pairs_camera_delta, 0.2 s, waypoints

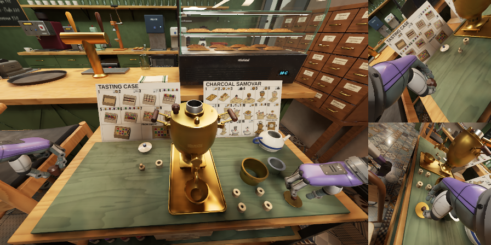R 370 222 385, 0 80 60, -94 -20 26, 28, tips 15 26 124, 23 68 125, 6 68 126, -10 40 66. L -387 136 360, 0 80 60, -30 57 -76, 19, tips 15 -30 124, 24 -64 125, 7 -65 125, -10 -42 56. Base. Head -8 37. Camera 479, 0 -80 -60

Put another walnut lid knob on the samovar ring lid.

R: position x=+0 y=+0 z=+0 thumb thumb_x=+0 thumb_y=+0 thumb_z=+0 index index_x=+0 index_y=+0 index_z=+1 middle middle_x=+0 middle_y=+0 middle_z=+0 ring ring_x=+0 ring_y=+0 ring_z=+0 | L: position x=+27 y=-47 z=-25 rotation rx=+0.1 ry=-2.4 rz=-1.8 grip=-15 thumb thumb_x=+1 thumb_y=-10 thumb_z=-3 index index_x=-1 index_y=+6 index_z=-1 middle middle_x=+0 middle_y=+4 middle_z=-1 ring ring_x=+0 ring_y=+0 ring_z=+0
